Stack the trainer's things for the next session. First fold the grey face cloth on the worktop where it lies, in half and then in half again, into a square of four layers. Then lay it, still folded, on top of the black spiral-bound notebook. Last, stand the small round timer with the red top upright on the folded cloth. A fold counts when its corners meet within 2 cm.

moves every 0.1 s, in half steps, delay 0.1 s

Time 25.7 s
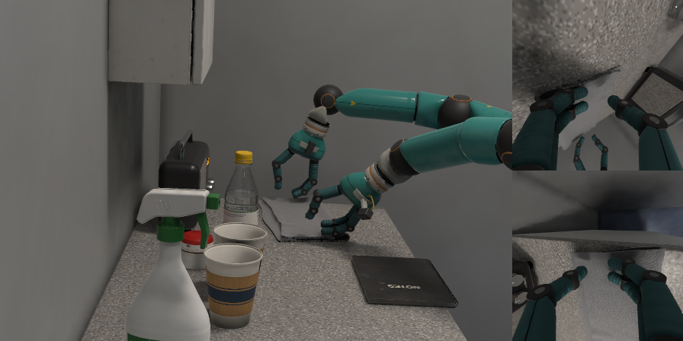C514 R527617685465594502593535507028t500477645i512522647m488522647e619565663 L540616618435568533425439476027t500523646i512478647m488479647e610555534

hold
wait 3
R500472500t500498500i500502500m500503500 L500472500500502500500t500502500i500497500m500497500
R499446494502496500500 L501444496498504500500
R502438471507482496500 L505422476489510507500i500498500m500498500
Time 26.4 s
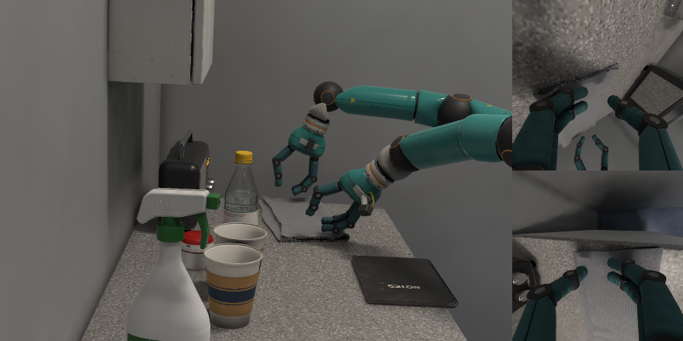C514 R527613685465594502593535507029t500476645i512523647m488522647e619564663 L539612618435568534424439477029t500524646i512477647m488477647e610554534

R506448443514466491500m500501500 L512416452476520514500
R507462421520450487500 L517410429468532520500
R509476404523438485500 L519416410460540523500t500504500i500496500m500496500
R509482395525432482500 L514430398455544527500t500512500i500488500m500488500e494424393
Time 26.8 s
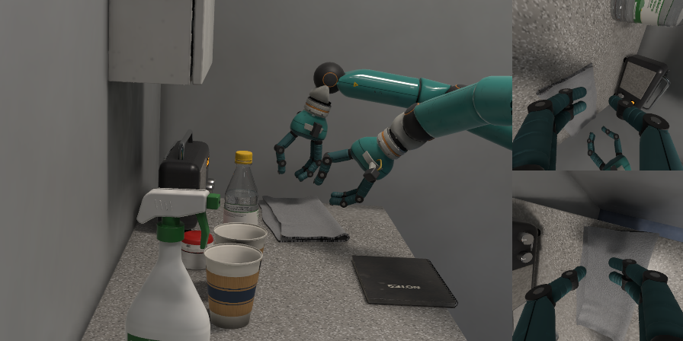C514 R528603672471596503589526538032t500475645i512524647m488524647e618559661 L542594606433566533430428503032t500525646i512476647m488476647e610537523

R509482395522432481500 L507446394453546527500t500520500i500480500m500480500e476462376
R509482395520432479500 L495466386453548527500t500525500i500475500m500475500e474482375
R509484395518430480500 L486482382451548527500e482492375
R509482395516430480500 L484488383451548527500e492496381
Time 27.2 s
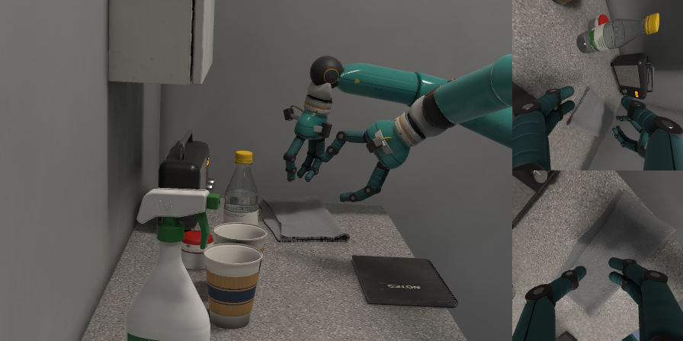C514 R530599649483598508560504580032t500475645i512524647m488524647e614555656 L543584582431564534455425549075t500547646i512454647m488454647e607526498

R509484395514432478500 L482490383451548527500
R508484398512434479500 L482490383451548527500e511502387
R508484406510436479500 L484490383451548529500e518508387
R507486423506448482500 L483490381451546529500
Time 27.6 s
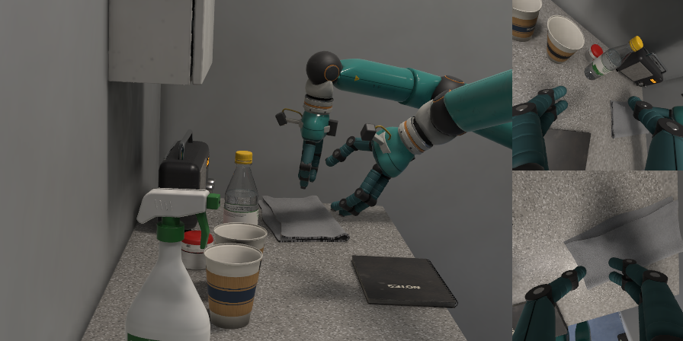C514 R532596627493599512513489599032t500475645i512524647m488524647e606552646 L539581557430562536493445583088t500554646i512448647m488448647e608525473

R505488441503460487500 L482488383451546529500e532514394
R503496469502478491500 L483490389451544529500
L485492395453542529500
L488494412463534525500e533522429
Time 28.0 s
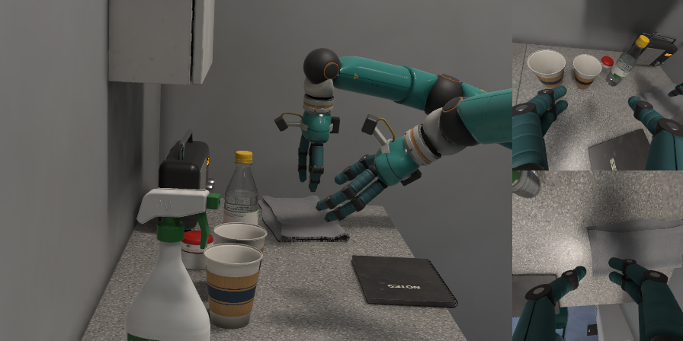C514 R533594616499599514487486598032t500475645i512524647m488524647e601551637 L536579532429559537532480593089t500554646i512448647m488448647e614528450

L491494434471526519500e525524445
L494498464484514510500
hold
L498498500498500500500
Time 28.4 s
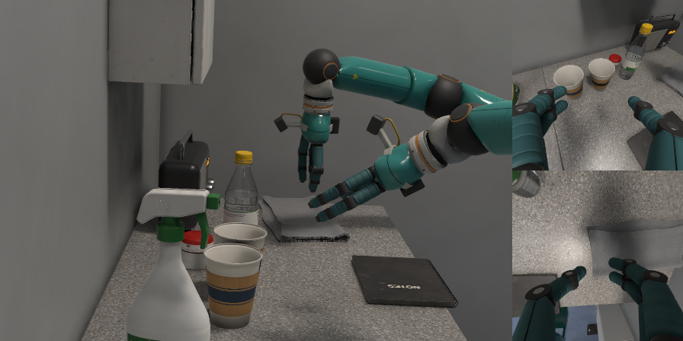C514 R533594616499599514488486598032t500475645i512524647m488524647e601551637 L534578520428558539547500588089t500554646i512448647m488448647e620532438

R500500500
L500500500
R500504500m500499500
R503524505498498500500t500504499i500497499m500496499
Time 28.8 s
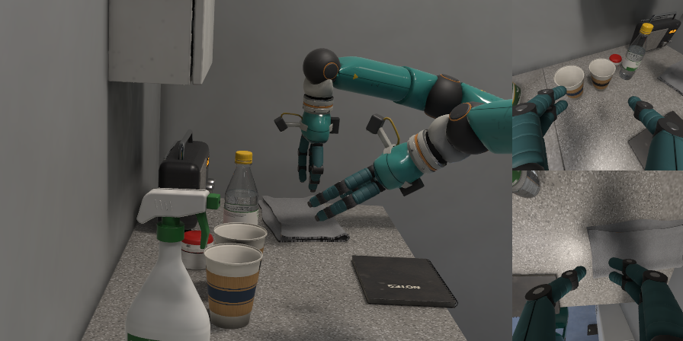C514 R533594616499599514488486598032t500475645i512524647m488524647e601551637 L534578520428558538547501588089t500554646i512448647m488448647e620531438

R509550512t500500501i500499500m500499500
R512570518500498500500t500501500e514524536
R513580520500496502500e515526538
R511582514e513528532
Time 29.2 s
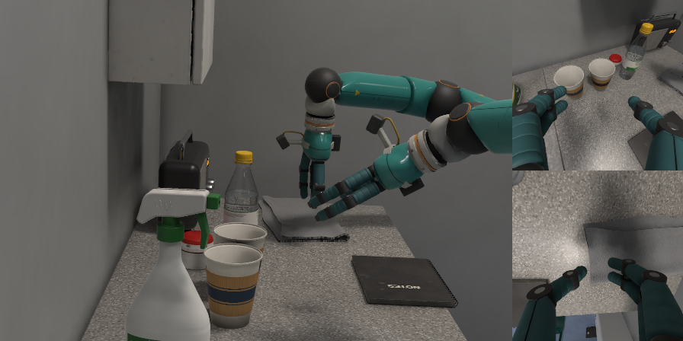C514 R535605619498599513486487598029t500476645i512523646m488522647e603555642 L534578520428558538547501588089t500554646i512448647m488448647e620531438

R508578510
R503564505t500499500
R500544500
R502524498
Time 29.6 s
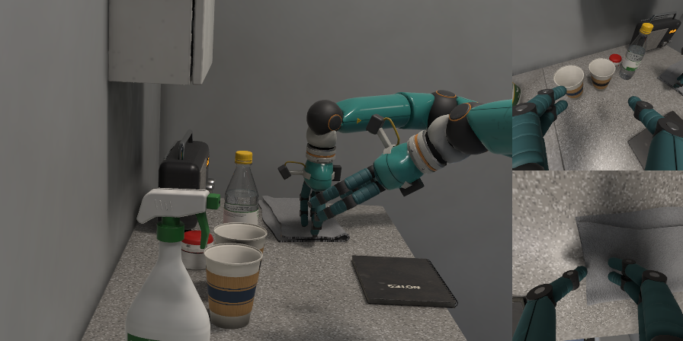C514 R536621621498599513485487598029t500476645i512523647m488523647e604561647 L534578520428558538547501588089t500554646i512448647m488448647e620532438

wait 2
R500500500
hold
R500504502
R500506502
R500508502
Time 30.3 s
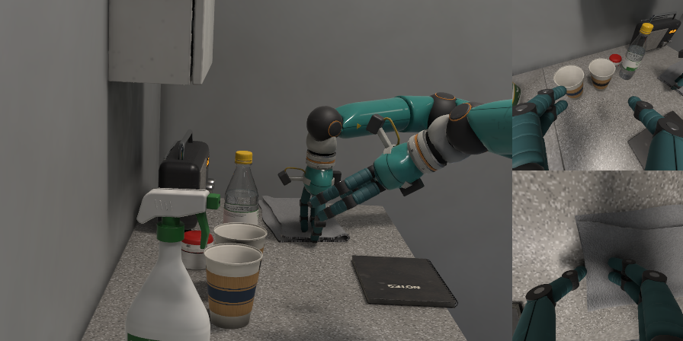C514 R537623621498599513485487598030t500476645i512523647m488523647e604562647 L534578520428558538547500588089t500554646i512448647m488448647e620532438

R498508500
hold
R500508502t500500501
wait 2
Rt500504500i500495500m500495500
Rt500505500
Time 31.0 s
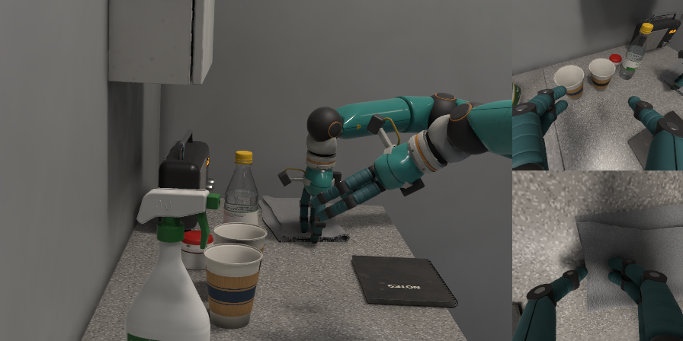C514 R536623621497599513485487598029t500477645i512523647m488523647e604562647 L534578520428558538547500588089t500554646i512448647m488448647e620532438

Ri500495500m500495500
Rt500504500i500495500m500495500
R500508500t500511496i500490497m500490497
Rt500523489i500481492m500481492
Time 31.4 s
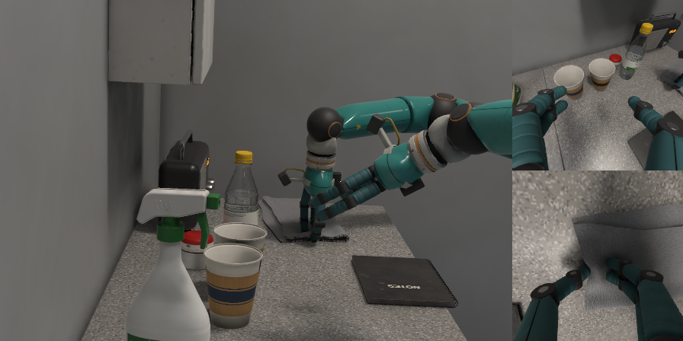C514 R536623621497599513485487598020t500482645i512519647m488519647e604562647 L534578520428558538547500588089t500554646i512448647m488448647e620532438

Rt500530483i500475488m500474488
R500506500i500479491
R500506500t500522487i500481492m500481492
R500508500t500522487
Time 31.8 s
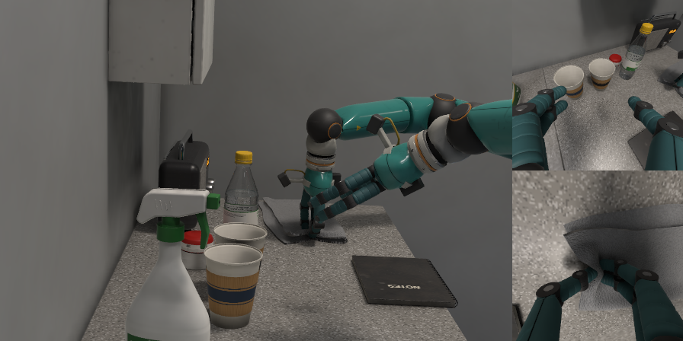C514 R536624621497599513485486598001t500492642i512510644m488510644e604562647 L534578520428558538547501588089t500554646i512448647m488448647e620532438

Ri500481491m500481491
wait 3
R497484515498500500500
R495466532
R493458553498500502500t500523486m500481491
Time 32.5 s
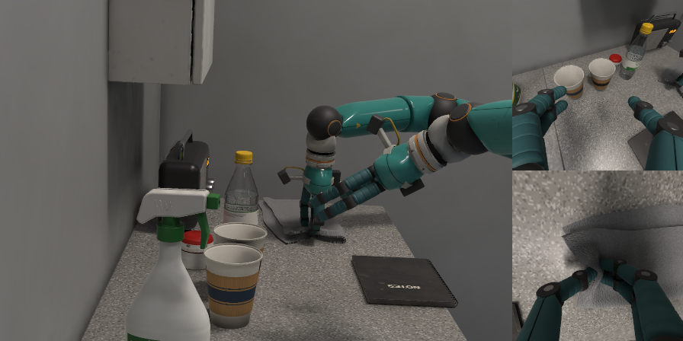C514 R536621623497599513485487598001t500491642i512510644m488509644e605562647 L534578520428558538547500588089t500554646i512448647m488448647e620532438

R492458565497500505500i500481491
R492458572497500507500
R492458574499500506500
R490458574499500504500
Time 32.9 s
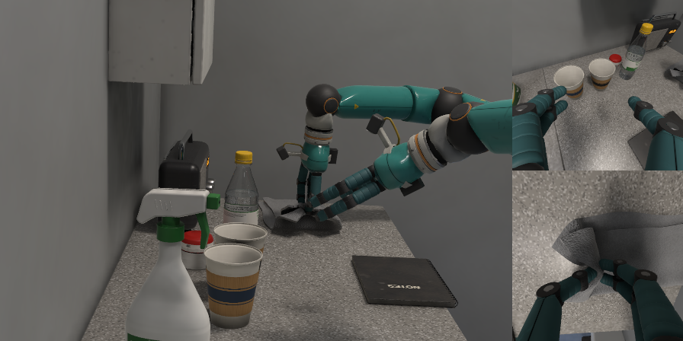C514 R534612637494599511486488598001t500491642i512510644m488509644e609559652 L534578520428558538547501588089t500554646i512448647m488448647e620532438

R492460572499500504500
R492464563499500504500
R493470551499500504500
R496484530
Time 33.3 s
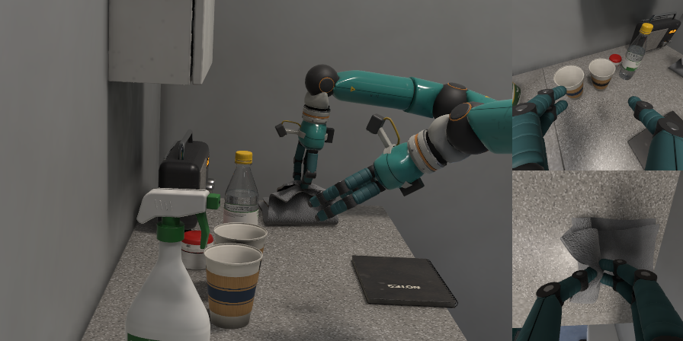C514 R533604652491599510486489598001t500491642i512510644m488509644e611557654 L534578520428558538547501588089t500554646i512448647m488448647e620532438

hold
R500500500
hold
hold
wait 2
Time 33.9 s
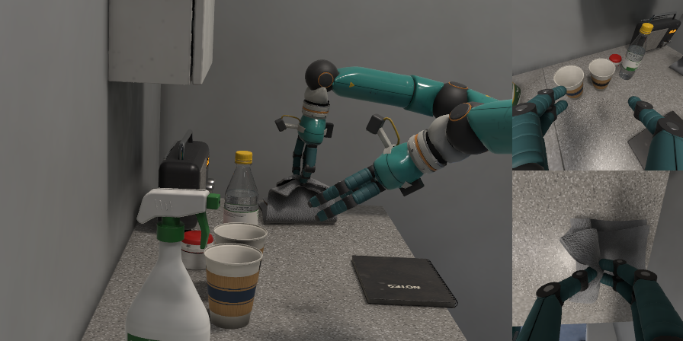C514 R533603654490599510486489598001t500491642i512510644m488509644e612557654 L534578520428558538547501588089t500554646i512448647m488448647e620532438

hold
R498514517498502502500
R494528536499502504500
R493536551499502504500
R491538553499502504500
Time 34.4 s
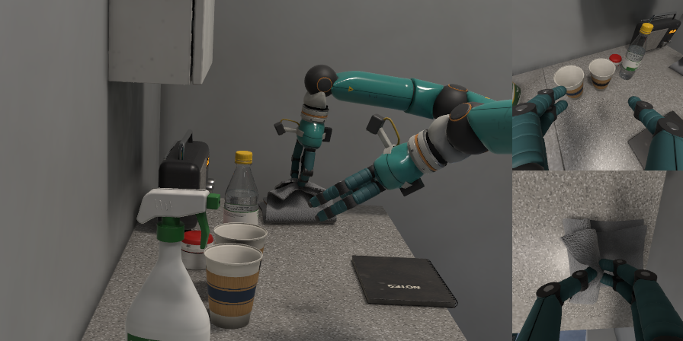C514 R532606659488599510488489599001t500491642i512510644m488509644e612558656 L534578520428558538547501588089t500554646i512448647m488448647e620532438

R491538551497504505500
R493538549499504506500
R493532543499502506500
R495524534
